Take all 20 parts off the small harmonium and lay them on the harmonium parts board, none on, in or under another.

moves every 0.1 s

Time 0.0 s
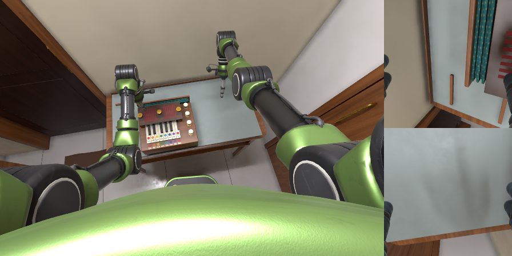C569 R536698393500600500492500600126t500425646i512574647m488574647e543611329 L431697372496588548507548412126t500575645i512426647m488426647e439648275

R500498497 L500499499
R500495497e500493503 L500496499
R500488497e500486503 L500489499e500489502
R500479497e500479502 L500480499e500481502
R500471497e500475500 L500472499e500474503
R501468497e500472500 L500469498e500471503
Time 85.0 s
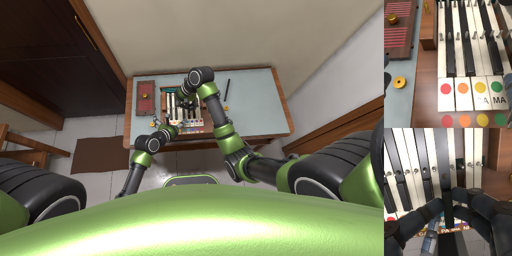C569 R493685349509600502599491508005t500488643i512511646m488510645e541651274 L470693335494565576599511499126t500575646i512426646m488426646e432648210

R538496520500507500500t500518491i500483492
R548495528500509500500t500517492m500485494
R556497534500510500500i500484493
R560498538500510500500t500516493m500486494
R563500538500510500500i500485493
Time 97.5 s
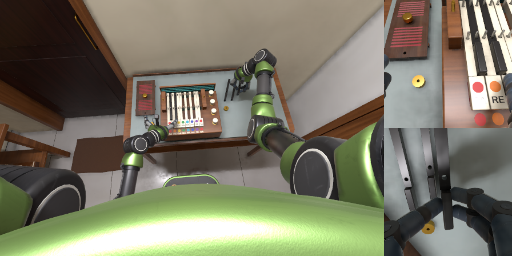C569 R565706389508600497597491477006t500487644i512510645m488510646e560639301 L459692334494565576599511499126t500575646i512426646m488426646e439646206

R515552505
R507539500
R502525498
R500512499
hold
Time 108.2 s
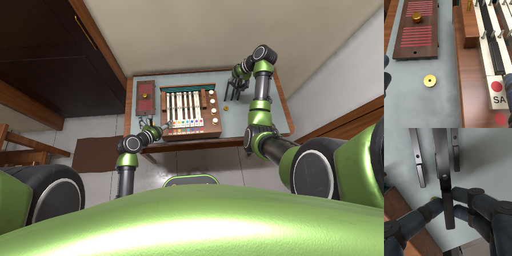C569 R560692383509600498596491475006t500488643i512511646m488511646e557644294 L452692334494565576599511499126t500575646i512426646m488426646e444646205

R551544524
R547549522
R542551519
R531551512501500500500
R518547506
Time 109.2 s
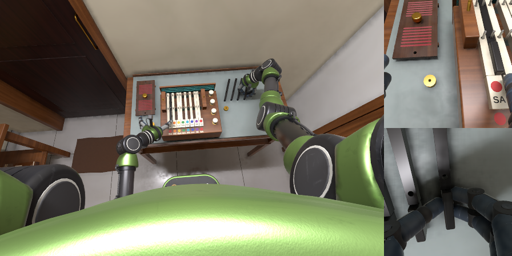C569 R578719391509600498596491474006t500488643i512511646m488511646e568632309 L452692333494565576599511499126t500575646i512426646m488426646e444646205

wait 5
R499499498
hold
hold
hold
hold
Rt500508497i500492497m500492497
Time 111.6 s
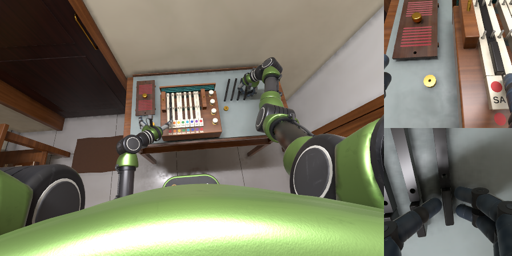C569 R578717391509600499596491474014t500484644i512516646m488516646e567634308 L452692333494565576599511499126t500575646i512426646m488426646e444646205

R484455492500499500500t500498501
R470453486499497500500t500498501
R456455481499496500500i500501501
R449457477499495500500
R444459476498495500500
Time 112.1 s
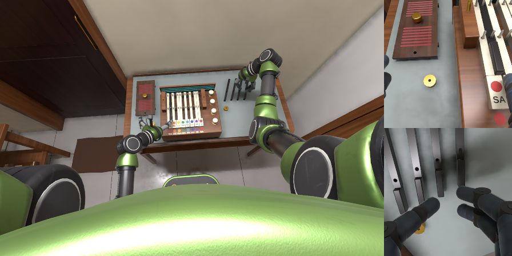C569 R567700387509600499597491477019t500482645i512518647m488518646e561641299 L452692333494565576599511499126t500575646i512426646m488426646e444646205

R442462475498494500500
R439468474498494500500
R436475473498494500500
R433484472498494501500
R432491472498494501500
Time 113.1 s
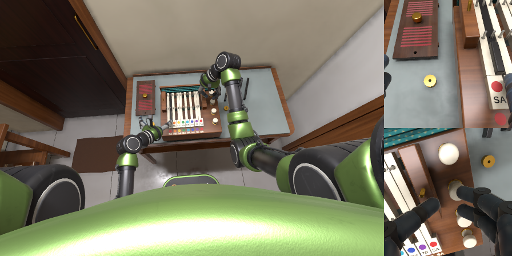C569 R517687366510599497599490493019t500482645i512518647m488518646e545648284 L452692334494565576599511499126t500575646i512426646m488426646e444646205

R431497470498493501500 L498509503
R431497471498493501500 L498511507
R431496472498494501500 L498509509
R432497472499494501500 L500504509
R431499471499494501500
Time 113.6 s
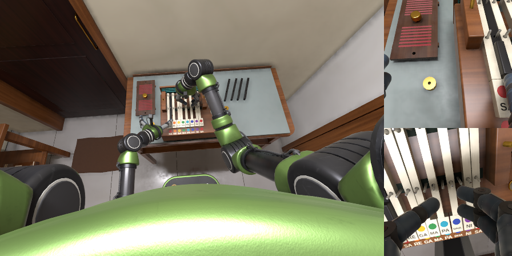C569 R490686355510599495599490502019t500482645i512518647m488518646e538648281 L452695336494565576599511499126t500576645i512426646m488426646e444647208

R435505473499494501500 L501499503
R443511477499495501500 L500497502
R458514484 L500494502
R476513490 L500490502
R490509495 L501490502t500497501
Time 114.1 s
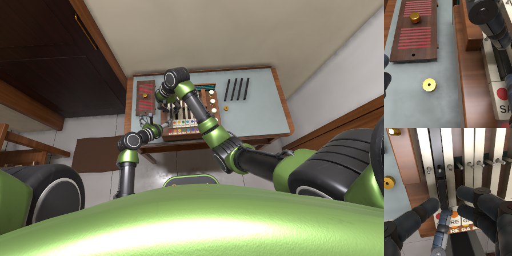C569 R470689347510599495599491508019t500482645i512518647m488518646e531647282 L452694337495565576599511498126t500577645i512426646m488426646e444648209

R497505497 L501492502
hold
Lt500497501
Lt500497501
hold
Lt500496502
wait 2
R502500500
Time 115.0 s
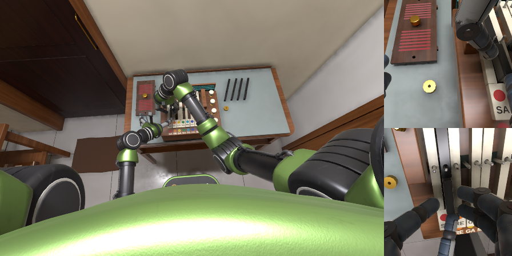C569 R469691346509599495599491508019t500482645i512518647m488518646e531647281 L452693337495565576599511498126t500576645i512426646m488426646e444648209

Lt500496502
hold
Lt500495502
hold
hold
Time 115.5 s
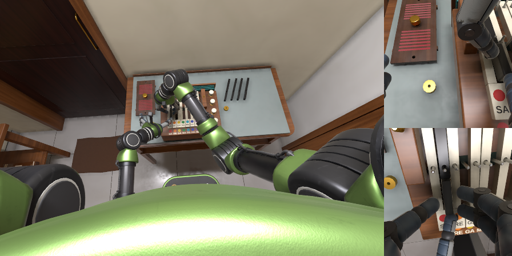C569 R469691347509599495599491508019t500482645i512518647m488518646e531647281 L452693337495565576599511498126t500575646i512426646m488426646e444648209

R502505502500499500500
R503510504
R503513504
R502512502
R502509501
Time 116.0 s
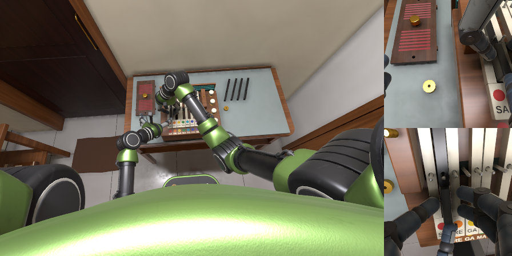C569 R470695348509599495599491509019t500482645i512518647m488518646e531647282 L452693337495565576599511497126t500575646i512426646m488426646e444648209

R501506499
R501504499
hold
hold
Rt500499501
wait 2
R500500499t500505500i500494499m500496500
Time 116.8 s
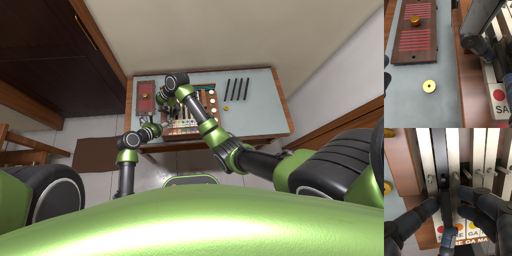C569 R470696348509599495599491509019t500482645i512518647m488518646e531647282 L452693337495565576599511498126t500575646i512426646m488426646e444648210

R499500499i500494500
Rt500505500
Rt500499500i500495500m500496501
Rt500499500m500496501
Rt500501499i500499499m500499500
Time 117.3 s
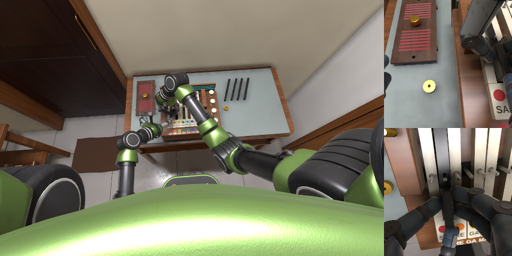C569 R470696348509599495599491509010t500485646i512512647m488512647e531647282 L452693337495565576599511498126t500575646i512426646m488426646e444648209

R500500500t500512495i500492496m500494496
Rt500522489i500484493m500486493 L499499501
R500500498504500500500t500528484i500478489m500480490 L500499497
R500499497508500500500 L502498492
R501495496509500501500t500526486 L507496487500498500500
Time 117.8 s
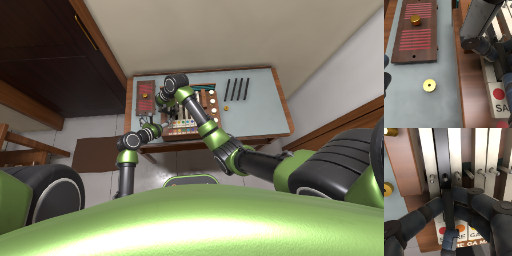C569 R470696347509600499599491509005t500489644i512511646m488511645e532647280 L452692336494565576599511498126t500573646i512426646m488426646e444647208

R501489496508500501500t500525486 L514494483498499501500
R501480498 L530493481496501502500t500501499
R501472499 L545495482493503503500t500503498
R501470500499500500500 L557495484492504503500
R501473501 L562496486491505504500t500502499
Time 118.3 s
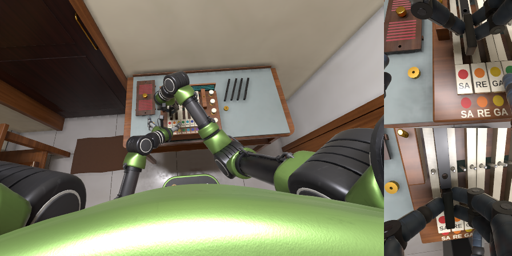C569 R470689347508600505599491508005t500489644i512511646m488511645e533648278 L464691330494569572599513496126t500574645i512426646m488426646e435646206

R501482501 L563496487490505504500
R501490500498500500500 L560499489490505503500t500501500
R501495499 L548506494493503502500
L533514500495502501500
L518513502
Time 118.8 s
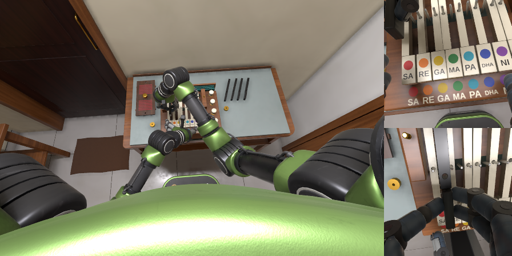C569 R470685347509600502599491509005t500489644i512511646m488511645e532648279 L485693327494576564598517489126t500575645i512426646m488426646e427649218

L508509502
hold
hold
hold
hold
R512500504501501500500t500522489i500479490m500482492
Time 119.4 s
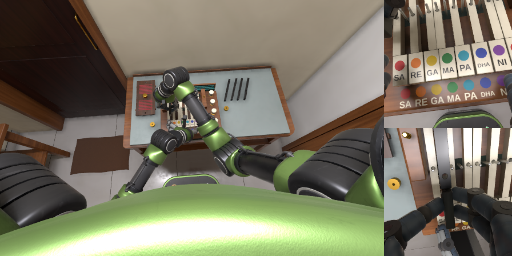C569 R470684347509600502599491509005t500489644i512511646m488511645e532647279 L486695328495577564598516489126t500575645i512426646m488426646e428650220

R525500509500503500500t500521490i500480491m500483493
R543499515500505500500t500520491i500481491m500484493
R556498519500506500500i500482492m500485493
R564496522500507500500t500519491
R568496522500508500500
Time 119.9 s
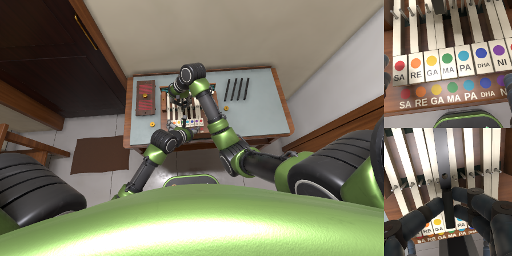C569 R485684353509600501600491503005t500488644i512511646m488511646e537649279 L486695328495577564598516489126t500575645i512426646m488426646e428650220

R568495524500508500500t500518491i500483492m500486493
R569496526500508499500
R569497527500507499500
R569499527500507499500
R569501527500508499500
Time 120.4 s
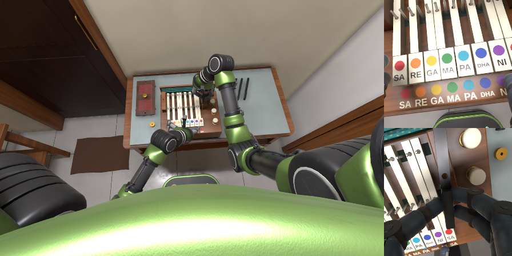C569 R511683363508600500599492493006t500488644i512511646m488511645e544649281 L486695328495577564598516489126t500575645i512426646m488426646e428650220

R569502528500508499500
R569501527500508499500
R570500526500507500500
R571503525500507500500
R571506526500507500500
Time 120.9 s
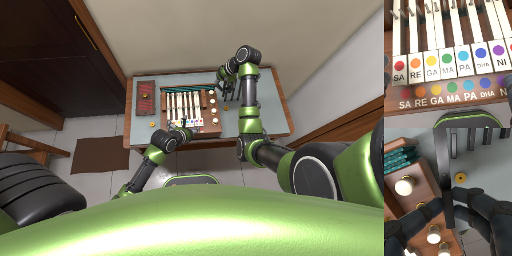C569 R540684375508600499598492482005t500488644i512511646m488511645e551647287 L486695328495577564598516489126t500575645i512426646m488426646e428650220

R570514526500506499500
R568521526500505499500
R566530524
R563536523500503499500
R560539522
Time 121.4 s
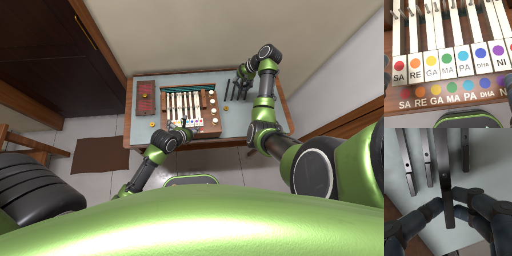C569 R564693384508600497597491476005t500488644i512511646m488511645e560642297 L486695328495577564598516489126t500575645i512426646m488426646e428650220

R558540522
R555543520501501500500
R550546517t500517492m500486494
R538546511
R524543505
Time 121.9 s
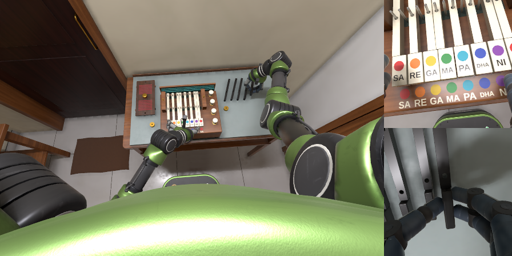C569 R584710392508600497596492475006t500488644i512511646m488511645e571631310 L486694328494577564598516489126t500575645i512426646m488426646e427650219

R512533501
R504522498
R500511498501500499500
R499504498
hold
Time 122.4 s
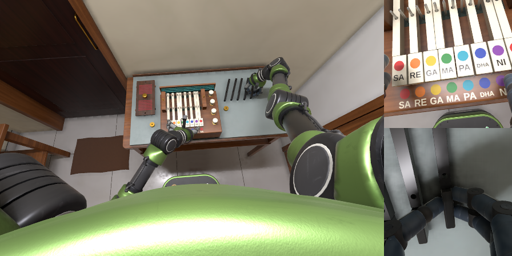C569 R587719393509600498596491475006t500488644i512511646m488511646e574625316 L486694328495577564598516489126t500575645i512426646m488426646e428650220

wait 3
Rt500513495i500487494m500490496
Rt500504499i500495499m500496499
Rt500499500i500501500m500501500
Rt500498500i500502500m500502500
Rt500498500i500503500m500503500
hold
Rt500498500
hold
hold
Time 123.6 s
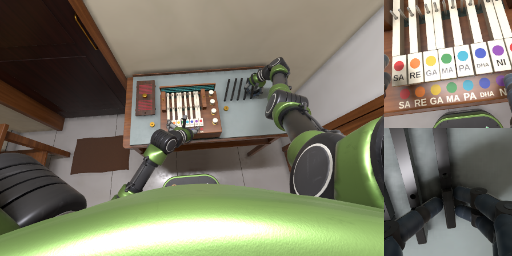C569 R587720393509600498596491475012t500485644i512515647m488515646e574625316 L486694328494577564598516489126t500575645i512426646m488426646e427650220

R499498498t500498500m500499500
R499496498
R499491498
R499483499
R495470497i500501500m500501500
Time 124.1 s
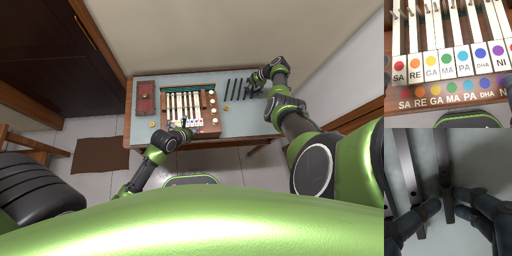C569 R587717392509600498596491475014t500484644i512515647m488514646e573627314 L486694327494577564598516489126t500575645i512426646m488426646e427650219

R488458493500499500500t500500501i500502500
R473454484499497500500t500499501m500502500
R458457476498495500500
R448462471498494500500
R443465470498494500500t500499500
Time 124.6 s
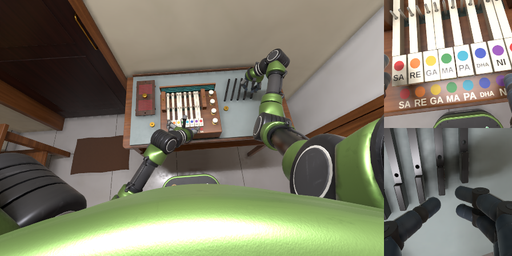C569 R575701386509600498597491479016t500483645i512517647m488516646e566638302 L486694328494577564598516489126t500575645i512426646m488426646e427650220

R442467469498493500500
R441468468498493500500
R440470467498493500500
R438473466498493501500
R437479464498493501500
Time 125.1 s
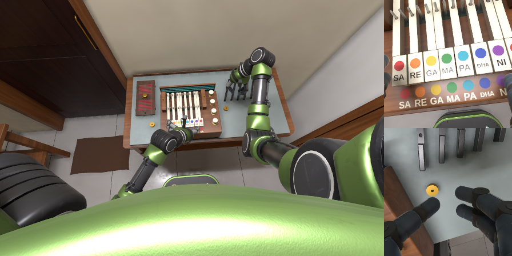C569 R555690376509600497599490488017t500482645i512517647m488516646e556645290 L486695328494577564598516489126t500575645i512426646m488426646e428650220

R437485462497493501500 L500500499
R437491461497492501500 L499505500
R438494461497492501500 L498511501
R438496462498492501500 L497511504
R437497463498492501500 L497508506
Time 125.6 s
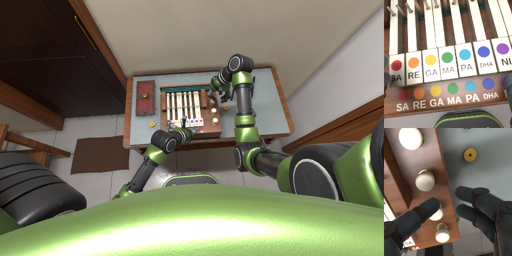C569 R531686361509599495600491498017t500482645i512517647m488516646e549649280 L486697328494577564598516489126t500575645i512426646m488426646e428650220

R437498465498493501500 L498504506
R437500467498493501500
R444507471498494501500 L499498502
R454513476499494501500 L499493502t500499501
R470515484 L499487502t500498501
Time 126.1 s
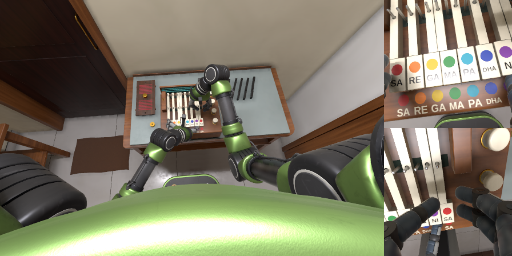C569 R507688349510599493599491508017t500482645i512517647m488516646e545651274 L485697330495577563598516488126t500577645i512426646m488426646e430651221

R484512492 L499483502
R493507497 L500485501
R498503499500500500500 L500491501
Lt500497501
hold
Lt500497502
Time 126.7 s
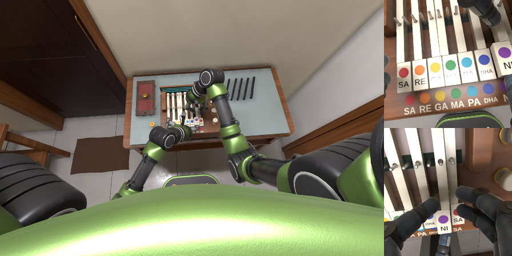C569 R504691348509599493599491509017t500482645i512517647m488516646e544651273 L485693330495577563598516488126t500576645i512426646m488426646e430651221

hold
R500501499
R499506499
R497512500 L500499501501499500500t500496501
R497515500
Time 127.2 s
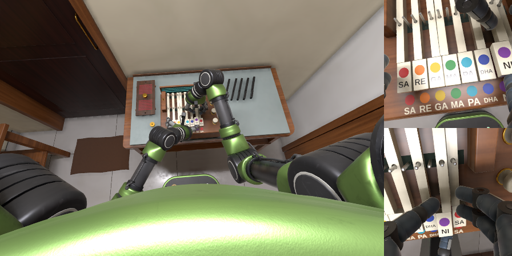C569 R503693348509599493599491509017t500482645i512517647m488516646e544651273 L485693330495577563598516487126t500575646i512426646m488426646e430651221

R497514501
R499510500
R499506500
R500503500
hold
R500501499
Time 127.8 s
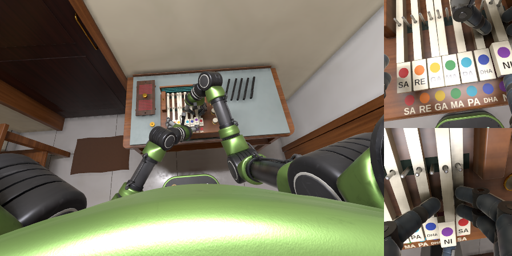C569 R503696348509599493599491509016t500483645i512517647m488516646e544651273 L485693330495577563598516487126t500575645i512426646m488426646e430651221

Rt500499501
hold
Lt500497502
Rt500503500i500496500m500497500
Rt500504500i500495500m500496500
Rt500505500
Rt500504500i500495500m500496500
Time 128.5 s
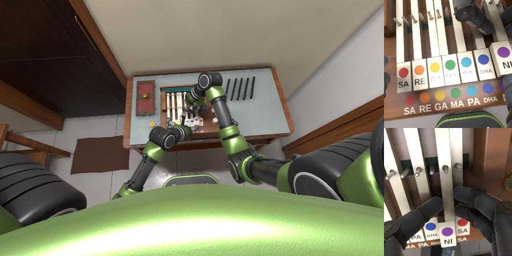C569 R503696348510599494599491509010t500487646i512514647m488514646e544651273 L485693330495577563598516487126t500575646i512426646m488426646e430651221

Rt500504498i500496499m500497499 Lt500497501
Rt500514493i500488495m500489495
Rt500524486i500480490m500481491
R501502498504500501500t500526485i500478490m500479490 L500498497
R502502497509500501500 L500497493
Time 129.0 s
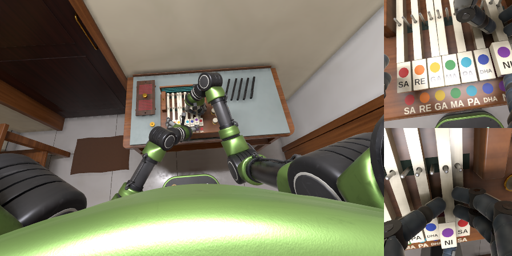C569 R503697348509599494599491509006t500489644i512512646m488512646e544651273 L485693330495577563598516487126t500575646i512426646m488426646e430651221

R502498497511500501500i500479490 L492496488t500497500
R502492497509500501500t500524486 L482496485t500498500
R500482498 L472499486t500501499
R499474499 L468503489t500503499
R498471500500500500500 L474506495
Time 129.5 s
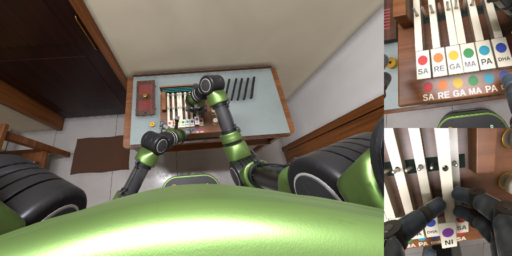C569 R503692348508600504599491508006t500489644i512512646m488512646e546652267 L477693325495577564598516488126t500574646i512426646m488426646e428648214

R498474500498500500500 L484507501
R499482500
L498503502
hold
hold
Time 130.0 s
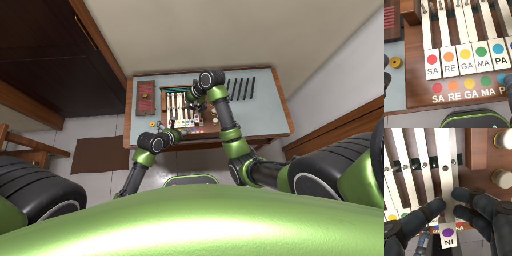C569 R503686348508600502599491508006t500489644i512512646m488512646e545652270 L474694326495577564598516488126t500575645i512426646m488426646e430648211

hold
hold
hold
hold
R514496498500503500500t500522488i500480491
R530492497500507500500t500520490i500482492m500481492
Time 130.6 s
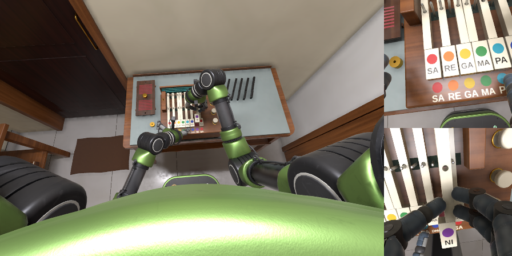C569 R504686348508600502599491507006t500489644i512512646m488512646e545652270 L474694326495577564598516488126t500575645i512426646m488426646e430648211

R550491495500511500500t500519490m500482492
R564493494499514500500t500519491i500483493m500483492
R573497494499516500500t500518491
R577500495499516500500i500484493m500484493
R577507494499516499500t500517492
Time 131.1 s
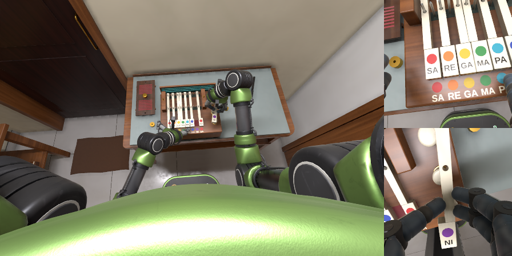C569 R529684346508600500599492488006t500489644i512512646m488512646e550653263 L474694326495577564598516488126t500575645i512426646m488426646e430648212

R573516492499515499500
R560533492500512499500
R546549492500509499500
R531563493
R521570495
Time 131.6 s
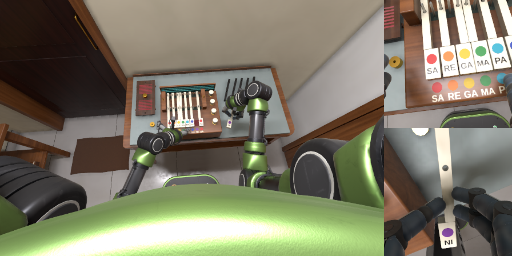C569 R549700344508600497597492475006t500489644i512512646m488512646e552654257 L474694326495577564598516488126t500575645i512426646m488426646e430648212

R512568497
R506560498
R503544499
R501528499
R501515499
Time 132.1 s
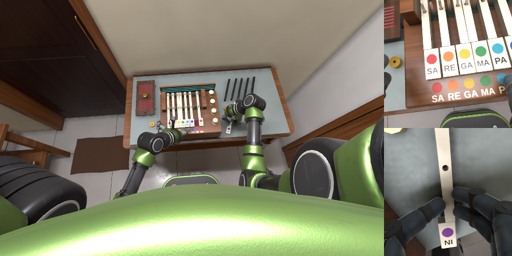C569 R551719344508600497596491475006t500489644i512512646m488512646e552654256 L474694326495577564598516488126t500575645i512426646m488426646e430648212

R500506499
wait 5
R499499499
hold
hold
Rt500508497i500492497m500492497
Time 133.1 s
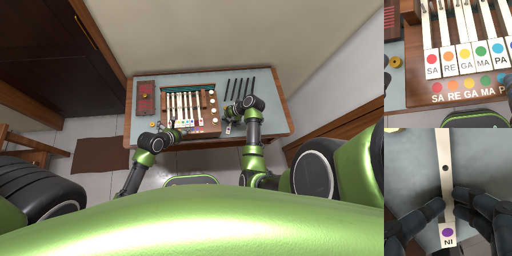C569 R551720344508600498596491475006t500489644i512512646m488512646e552654256 L474694326495577564598516488126t500575645i512426646m488426646e430648212

Rt500501500i500499500m500499500
Rt500499500i500501500m500501500
Rt500498500i500503500m500503500
Rt500498499
hold
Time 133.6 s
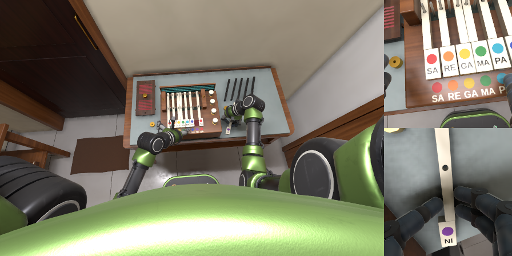C569 R551720344508600498596491475012t500486644i512515646m488515646e552654256 L474694326495577564598516488126t500575645i512426646m488426646e430648212

Rt500499500
Rt500498501i500501500m500501500
Rt500497501
R499499499i500501500m500501500
R499495499m500501500
R499488499
R499476500i500501500
R498461500
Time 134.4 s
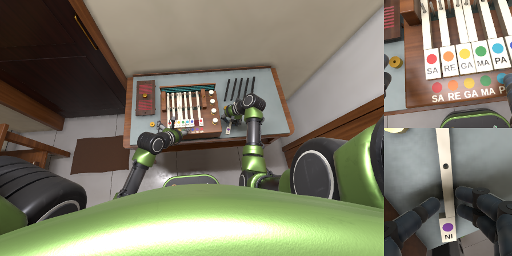C569 R551717344508600498596491475017t500482645i512517646m488517646e552654255 L474694326495577564598516488126t500575645i512426646m488426646e430648212

R496447500
R494437500
R486434500499498500500
R473437500499496500500
R457449501498493500500
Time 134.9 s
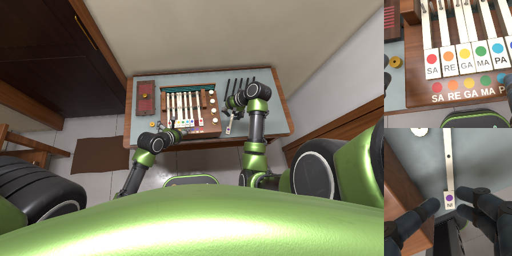C569 R547695344508600498597491476017t500482645i512517646m488517646e552654257 L474694326495577564598516488126t500575645i512426646m488426646e430648212

R443466503498491500500
R433481504497489500500 L499503500
R427489506497489501500 L498510502
R424493507497488501500 L498512505
R422494507497488501500 L498510508
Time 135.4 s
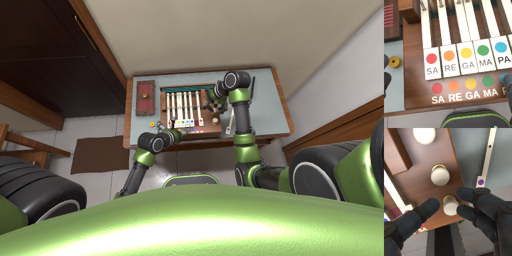C569 R523686346509599496599490490017t500482645i512517646m488517646e549653265 L474697327494577564598517488126t500575645i512426646m488426646e430648212

R422496506497488501500 L499505509
R422498506497488501500 L499503506
R429504505498489501500 L499500503
R440513504498490501500 L499497501
R457518503 L499492501t500498501
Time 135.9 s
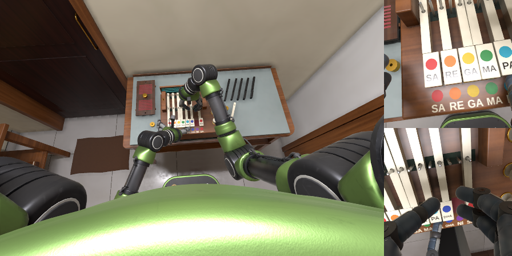C569 R494686349510599494599490505017t500482645i512517646m488517646e540650277 L474698329495577564598516488126t500577644i512426646m488426646e432649214

R476517501499496501500 L499486501
R490512500 L500485502t500497502
L500489501
Lt500496502
hold
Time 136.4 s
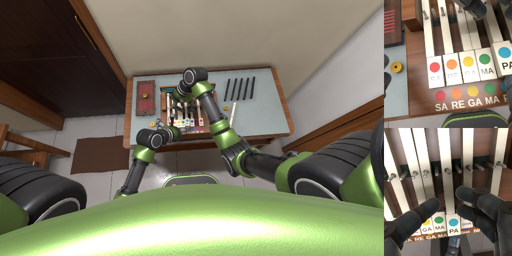C569 R488691349510599493599491509017t500482645i512517646m488517646e538649279 L473694329495577563598516487126t500577645i512426646m488426646e432649214

Lt500496502
hold
Lt500495501
R502504500 L500497501
R504511501 L500495502t500495501
R505516502 Lt500496502
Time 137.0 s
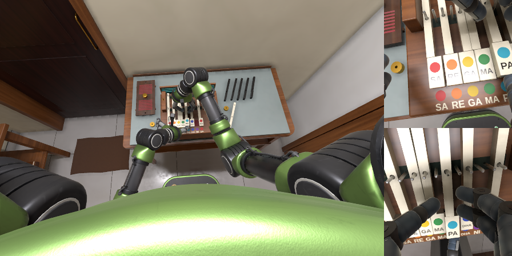C569 R489692349510599493599491509017t500482645i512517646m488517646e538649279 L473694329495577563598517487126t500575645i512426646m488426646e432649214

R504516501 L500495502
R503513500
R502509499
hold
hold
